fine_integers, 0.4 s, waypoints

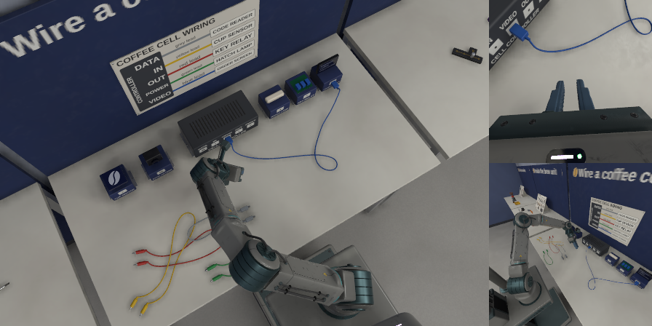R 570 99 97, 10 -52 -85, -74 -61 28, 20. Base. Camera 120 313 1441, 32 -17 -93, -49 -87 -1
56986,9929,9681,24356,-10505,4282,1988,0,0,0

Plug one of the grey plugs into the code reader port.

51180,12644,9178,20323,-14843,828,1988,1,1,-2
